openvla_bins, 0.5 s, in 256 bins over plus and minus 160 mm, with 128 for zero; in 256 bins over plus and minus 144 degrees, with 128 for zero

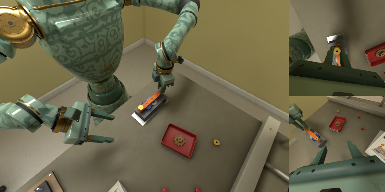R -113 106 430, 77 30 57, 11 81 -58, 66. L 80 -35 630, 1 58 81, 33 77 -55, 21. Base. Camera 588, 0 -58 -82

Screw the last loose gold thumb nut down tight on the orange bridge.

128 128 128 128 128 128 153 128 128 128 129 159 172 36 128 128 128
